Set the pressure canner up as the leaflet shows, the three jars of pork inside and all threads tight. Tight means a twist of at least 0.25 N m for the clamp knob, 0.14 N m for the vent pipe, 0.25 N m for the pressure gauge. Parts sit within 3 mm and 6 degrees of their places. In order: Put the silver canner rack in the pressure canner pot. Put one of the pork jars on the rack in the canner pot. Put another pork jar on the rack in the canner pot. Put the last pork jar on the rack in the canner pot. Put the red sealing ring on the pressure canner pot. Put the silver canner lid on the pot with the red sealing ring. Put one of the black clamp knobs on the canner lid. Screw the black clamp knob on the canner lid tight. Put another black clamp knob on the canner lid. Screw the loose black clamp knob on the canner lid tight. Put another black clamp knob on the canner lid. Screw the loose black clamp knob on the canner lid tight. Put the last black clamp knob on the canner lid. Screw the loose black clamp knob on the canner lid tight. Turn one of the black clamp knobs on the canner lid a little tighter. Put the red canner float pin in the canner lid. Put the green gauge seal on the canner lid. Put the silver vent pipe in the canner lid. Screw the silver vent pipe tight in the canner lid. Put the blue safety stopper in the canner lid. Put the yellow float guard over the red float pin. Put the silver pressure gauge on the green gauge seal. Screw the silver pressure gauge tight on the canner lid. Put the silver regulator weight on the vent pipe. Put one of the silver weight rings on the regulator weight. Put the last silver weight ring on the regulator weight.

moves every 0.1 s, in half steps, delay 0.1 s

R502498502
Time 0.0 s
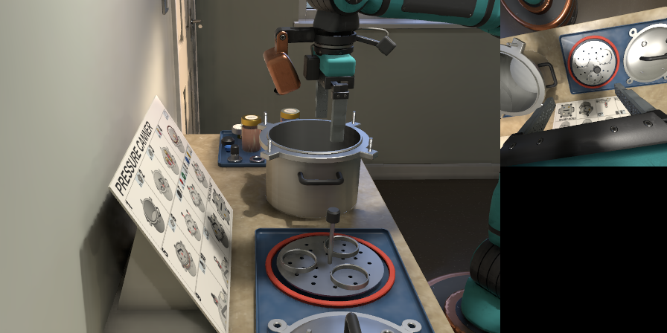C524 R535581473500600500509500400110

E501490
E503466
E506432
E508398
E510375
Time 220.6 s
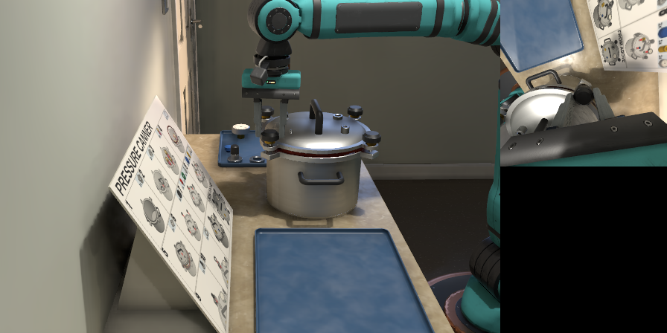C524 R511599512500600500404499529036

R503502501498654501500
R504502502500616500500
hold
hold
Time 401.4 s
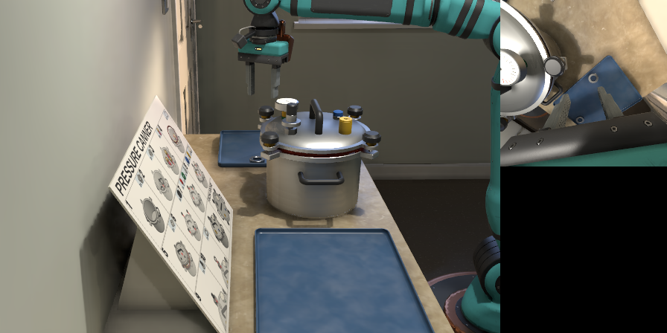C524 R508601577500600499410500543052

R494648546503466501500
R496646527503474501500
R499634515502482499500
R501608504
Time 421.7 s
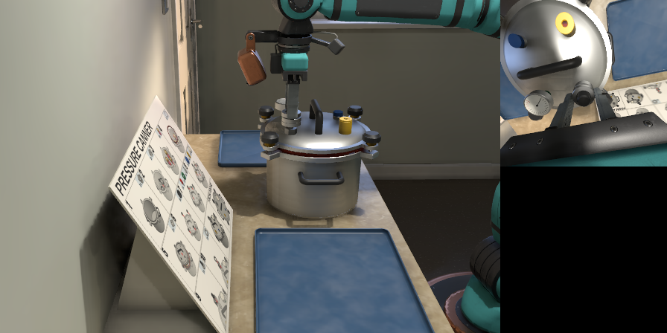C524 R523591522500600500502500400038

hold
hold
R502498500500500500514
R502498500500500500512
hold
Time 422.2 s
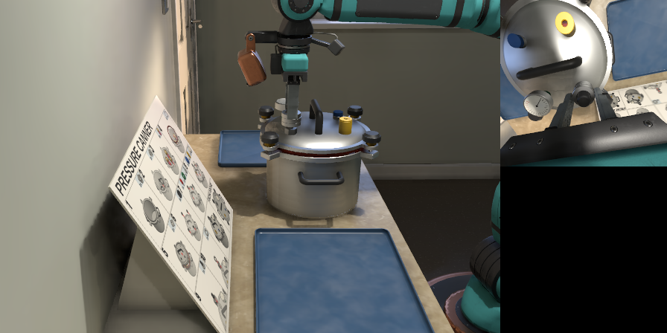C524 R523591522499600500502500400051

hold
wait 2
R504480500
R508460500
R514430500
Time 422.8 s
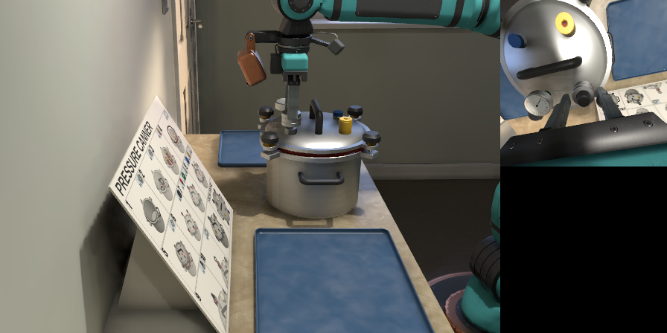C524 R523590522500600500502500400050

R522410502
R534400505
R546400509
R562410511
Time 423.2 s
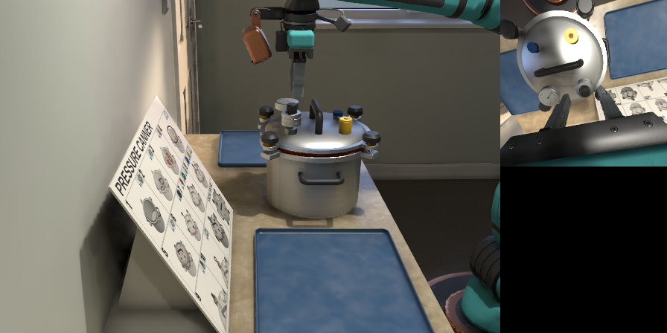C524 R527576523499600500502500400050

R570422513
R564440511
R552458509
R532474506
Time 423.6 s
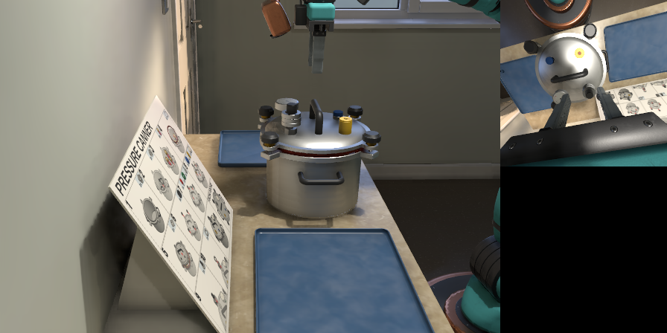C524 R536566524499600500501500400050

hold
R508494502
hold
hold
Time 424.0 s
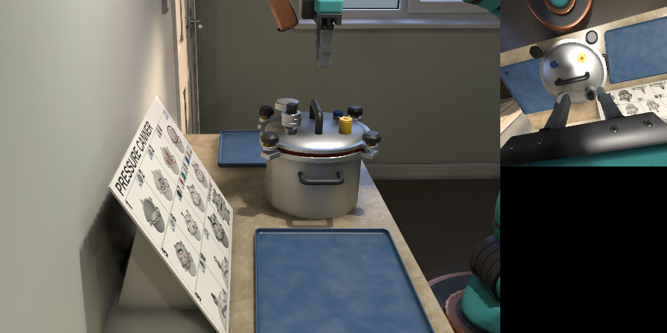C524 R538565525500600500501500400050

hold
hold
hold
hold
